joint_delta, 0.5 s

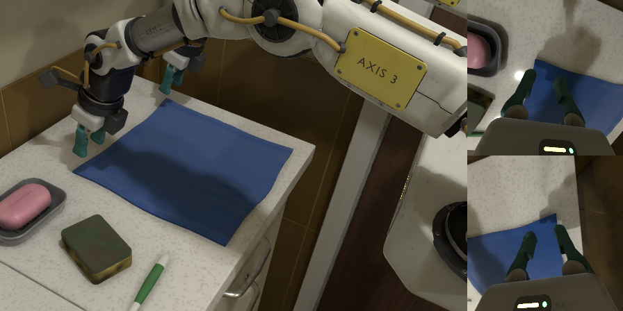R joints -2 71 -2 57 4 36 -2, 650 -169 934, 27 1 -96, 2 -100 0, 29. L joints -10 73 0 54 -4 38 14, 649 87 935, 27 0 -96, 1 -100 0, 29. Torso joints 782. Camera 186 602 1456, 29 -74 -61, -88 -45 13

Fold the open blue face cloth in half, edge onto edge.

R502565500426500509502500 L500566500422500511499500
